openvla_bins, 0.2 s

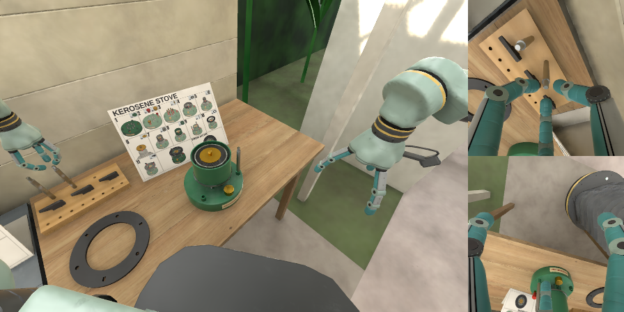R 297 60 469, 0 69 72, -84 39 -37, 142, tips 0 -82 147, 71 40 147, -71 41 147. L -624 20 627, 0 70 72, -68 -53 52, 23, tips 0 20 146, 17 -9 146, -17 -10 146. Base. Camera 639, 0 -69 -72

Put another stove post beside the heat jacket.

128 128 128 128 128 128 255 128 128 128 128 128 128 128 128 128 127 135 135 129 127 126 42 128 128 128 128 128 128 128 128 128 128 128 128
